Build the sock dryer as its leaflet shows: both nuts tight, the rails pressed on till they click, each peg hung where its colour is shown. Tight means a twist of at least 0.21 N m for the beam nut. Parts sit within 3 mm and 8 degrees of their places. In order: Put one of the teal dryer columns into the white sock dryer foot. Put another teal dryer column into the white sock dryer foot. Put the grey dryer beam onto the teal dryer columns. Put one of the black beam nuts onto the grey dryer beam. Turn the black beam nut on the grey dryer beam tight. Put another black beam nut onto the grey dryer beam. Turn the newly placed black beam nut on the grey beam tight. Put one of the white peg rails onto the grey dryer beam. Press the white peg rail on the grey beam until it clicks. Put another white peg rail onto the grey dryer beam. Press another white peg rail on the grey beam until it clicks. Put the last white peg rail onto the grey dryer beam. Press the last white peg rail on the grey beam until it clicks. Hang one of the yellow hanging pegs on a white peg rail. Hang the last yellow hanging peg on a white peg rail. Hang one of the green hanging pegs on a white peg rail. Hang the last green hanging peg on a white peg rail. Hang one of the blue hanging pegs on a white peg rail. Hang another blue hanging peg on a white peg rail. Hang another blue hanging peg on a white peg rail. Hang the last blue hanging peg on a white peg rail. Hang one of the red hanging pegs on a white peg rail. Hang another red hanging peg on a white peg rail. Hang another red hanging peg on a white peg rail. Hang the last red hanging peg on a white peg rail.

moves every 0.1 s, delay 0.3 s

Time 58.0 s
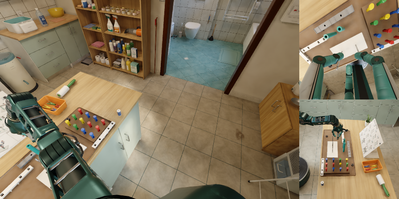C546 R369648328500600500599500513034t500475652i522513653m478513653e436603289 E458547

R484500476500495500500 B500500478
R485500476499495500500 B500500478
R486499476499495500500 B500500478
R487500477500496500500 B500500478
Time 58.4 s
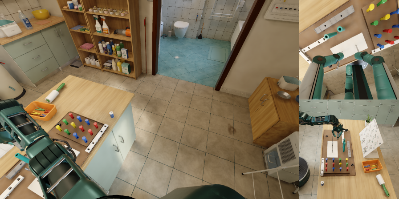C546 R363648319500600501598500520034t500475652i522513653m478513653e433603285 E458547

R487500478500496500500 B500500479
R488500477500496500500 B500500480
R488499478500496500500 B500500481
R489500478500496500500 B500500481
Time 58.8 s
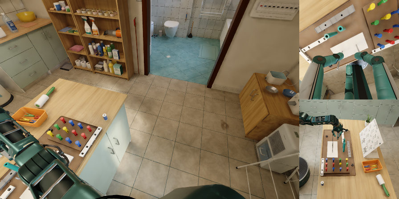C546 R356648308500600500596500527034t500475652i522513653m478513653e429602279 E458547

R489500479500496500500 B500500481
R491500480500496500500 B500500482
R491499480500496501500 B500500484
R492500480500496501500 B500500484
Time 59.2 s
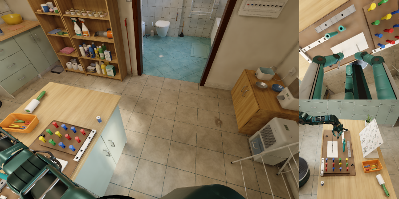C546 R352648300500600500595500532034t500475652i522513653m478513653e426602276 E458547

R492500480500497500500 B500500485
R493500482500497500500 B500500485
R493500483500497500500 B500500487
R494500484500497500500 B500500487
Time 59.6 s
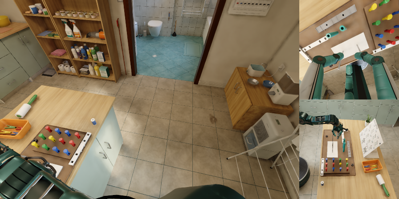C546 R348648292500600500593500537034t500475652i522513653m478513653e424602271 E458547

R494500485500497500500 B500500488
R495500486 B500500489
R496500486500498500500 B500500490
R496499487500497500500 B500500491
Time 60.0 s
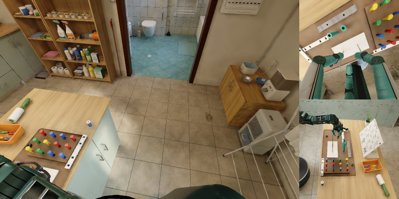C546 R345648284500600500591500541034t500475652i522513653m478513653e422601268 E458547

R496500488 B500500491
R496500489500498500500 B500500492
R497500490 B500500493
R497500491499498500500 B500500495
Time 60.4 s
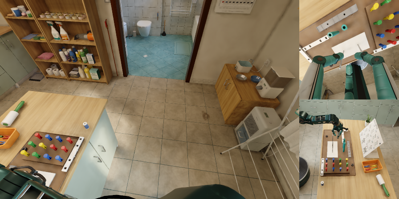C546 R343648279500600500590500544034t500475652i522513653m478513653e421600265 E458547

R498500492 B500500496
R498499493500499500500 B500500496
R499500495
R499500496500499500500 B500500498
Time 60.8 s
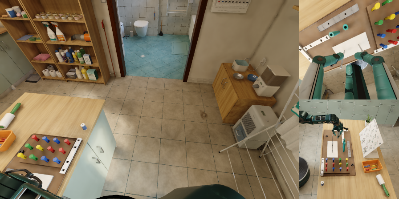C546 R342648275500600500589500547034t500475652i522513653m478513653e420599263 E458547

R499500496
R499499496
R500500496 B501500500
R502500496 B502500500
